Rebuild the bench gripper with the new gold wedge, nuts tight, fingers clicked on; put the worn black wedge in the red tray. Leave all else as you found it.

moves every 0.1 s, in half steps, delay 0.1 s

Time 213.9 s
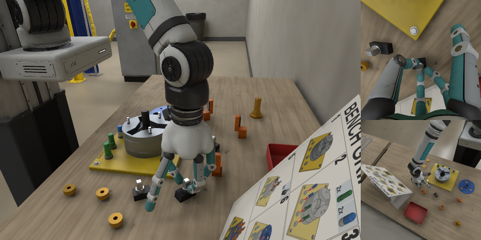C527 R499590347498600499587501450023t500480646i598468641m511515646r488516646l402468641e447456397

Rl489496491
Ri506498495l491497492
Ri504499496
hold
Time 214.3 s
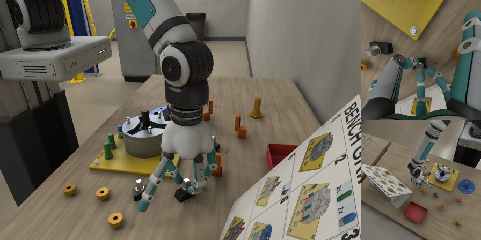C527 R499590347498600499587501450025t500480646i610464632m512516646r488517647l391464632e446456397

R499496502t500498501m501502501r499502500
R499488502t500494501m503505501r497504500l499500499
R499478502t500495500m503504500
R497462501500502500500
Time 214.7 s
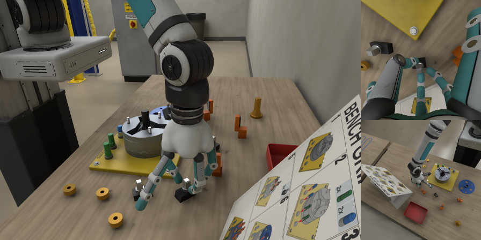C527 R499589347498600499587501450031t500476647i612464629m514519647r487519647l388464629e446455398

R497448501500506500500i500500501
R495428507500518500500r499501500
R489410517500532500500i500499500
R479406533501538498500i499500500
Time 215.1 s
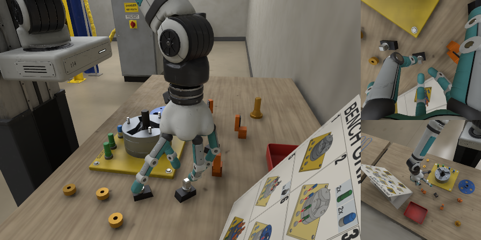C527 R499578348499600499583501444035t500474646i613463629m515521646r485521647l387464629e442449401

R471418549501540498500
R462438567500540500500i503499497
R453458578500538500500i502500498
R448478585502538501500
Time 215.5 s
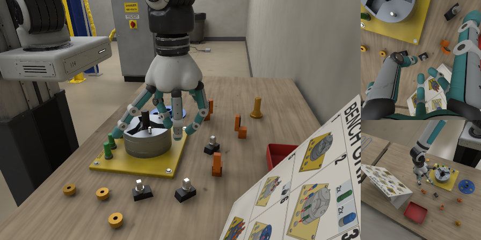C527 R492560360500600499560499420035t500474646i610464632m515521646r485521647l387464629e429433415

R448492587502540501500i504499496
R448498587502540501500i502499498
R449500590503538499500
R448510585501538498500i503499498
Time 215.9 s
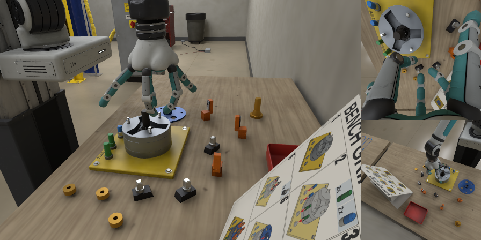C527 R482558377500600499536499407035t500474646i610465632m515521646r485521647l387464629e422427424

R455524575500538500500i504499496
R472540545502528501500i503499497
R487552517502516501500
R497548501
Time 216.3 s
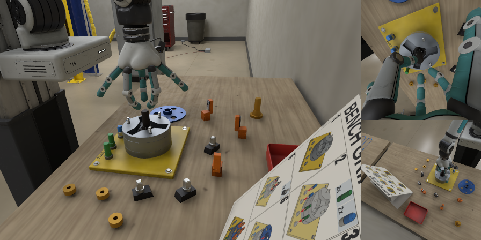C527 R473563393500600499510499401035t500474646i612464630m515521646r485521647l387464629e417424430

R500534500
R498516499
hold
hold
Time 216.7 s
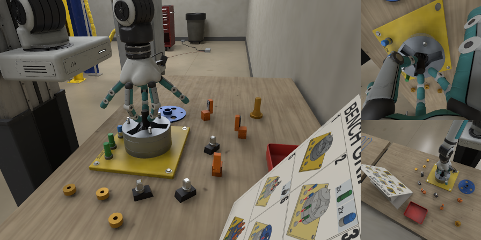C527 R473571393500600500507500400035t500474646i613463629m515521646r485521647l387464629e422427427

hold
Rt500501500m499499500r501498500
Rt500505500m497496500r503496500
Rr503496500
Rt500505500m497496500r503496500
